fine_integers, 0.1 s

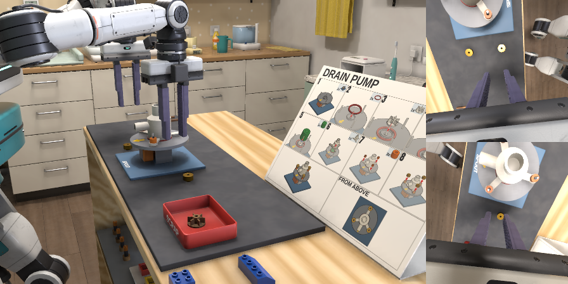R 565 -142 125, 0 0 -100, 88 48 0, 30. L 426 126 137, 0 0 -100, -93 -36 0, 34. Camera 613 -1081 416, 4 95 -32, 100 -4 0
56540,-14198,12537,16001,27024,-9,3011,42562,12612,13684,-25886,17770,5,3412

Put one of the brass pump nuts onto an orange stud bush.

57902,-15061,10837,14199,28012,-8,3511,42570,12602,13678,-25888,17772,11,3412
